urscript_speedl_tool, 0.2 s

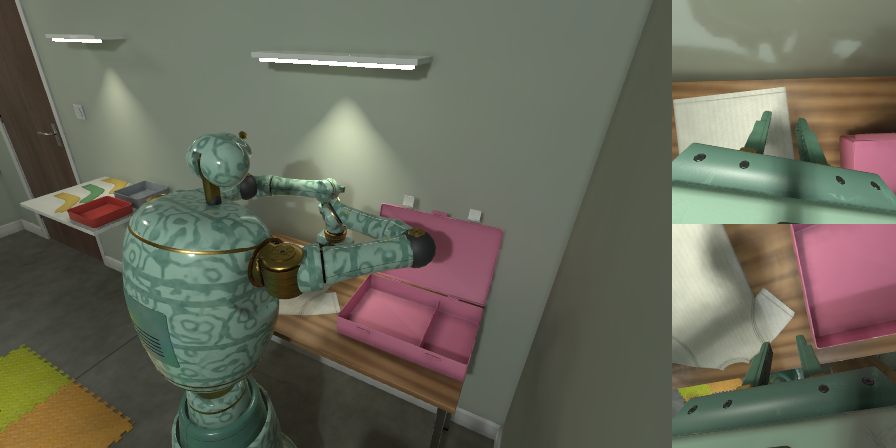R 2 680 993, -1 99 13, 86 7 -51, 34. L 18 683 1268, 23 90 36, 74 8 -67, 35. Base. Camera 877, 0 47 89, 100 -1 0

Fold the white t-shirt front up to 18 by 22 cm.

speedl(in_tool([0.000, -0.039, 0.175, 0.05, 0.05, -0.29]), a=5) # right
rq_move(186) # right
speedl(in_tool([0.055, -0.008, 0.224, 0.10, 0.33, -0.13]), a=5) # left
rq_move(184) # left
set_base([0.000, 0.000, 0.00])
